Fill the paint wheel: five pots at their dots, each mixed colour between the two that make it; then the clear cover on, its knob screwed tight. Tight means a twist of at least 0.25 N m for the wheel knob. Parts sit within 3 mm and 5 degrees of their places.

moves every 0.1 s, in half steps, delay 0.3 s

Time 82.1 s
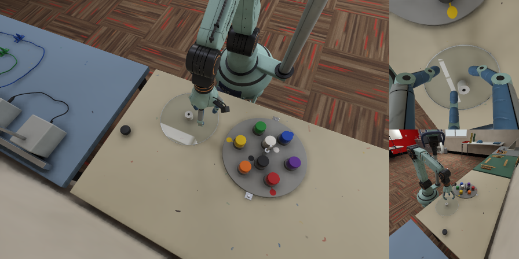C565 R495660341500600496403499475063t500460647i534520646m466519646e533565417

hold
hold
hold
R500520503500500503500t500504500i496498500m504498500
R500538503t500505500
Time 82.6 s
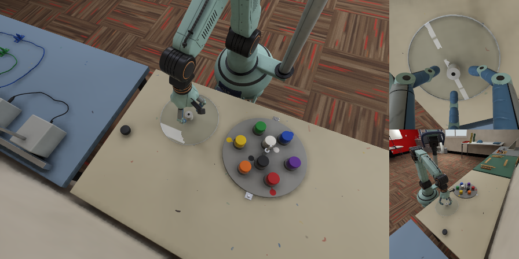C565 R482662344501600500401501484063t500460647i534520646m466519646e529567409

R500542503t500505500
R500534500499500502500t500505500i497498500m504498500
R502522501i497498500m504498500
Rt500501500i500500501m500500501
R500500500t500505499i495497499m505497499
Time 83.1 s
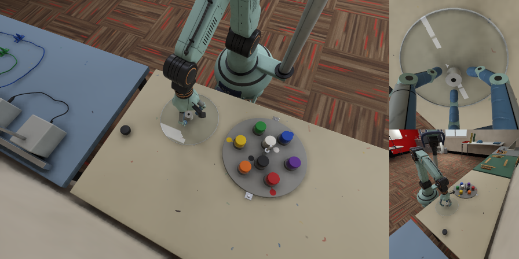C565 R482669345500600500401500484055t500465647i531518646m469518646e528567408

Rt500505500i497498500m504498500
Ri496498500
Rt500504501i497498501m503498501
Rt500504500i497498500m504498500
Rt500505500i496498500m504498500
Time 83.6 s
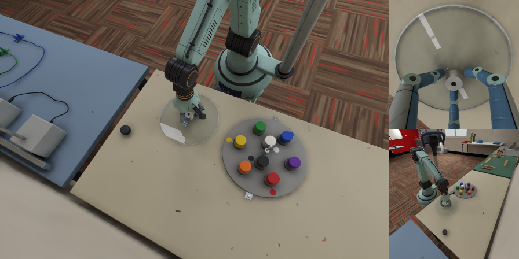C565 R482671345499600500401499484043t500472646i526515646m474515646e527568407

Rt500505500i496497500m505497500
Rt500505500i496498500
Rt500499500i496498500m504497500
Ri496498500m505497500
Rt500505498i497498498m504498498
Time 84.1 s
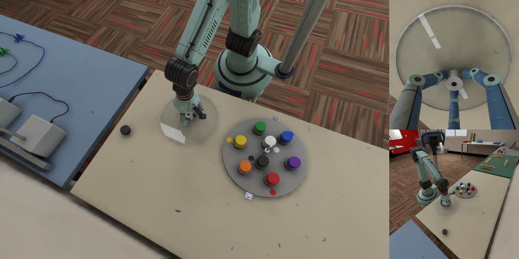C565 R483671345499600500401499484031t500478647i522512646m480512647e527568407

Rt500513495i488493494m512493493
Rt500518492i481489489m519489488
Rt500518492i479488488m522487487
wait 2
R504478498t500516492
R509454494500498500500
R529436483500488500500
